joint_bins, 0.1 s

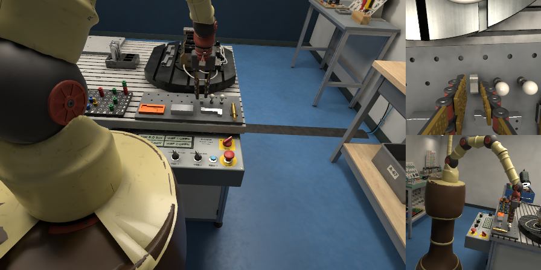R joints 32 39 32 71 0 37 -19, 588 -350 965, 0 0 -100, -22 -98 0, 22. Torso joints 410. Base. Camera -250 -154 1505, 72 -18 -67, -21 -98 4

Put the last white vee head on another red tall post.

128 129 128 128 128 128 128 43 128 128 128 128
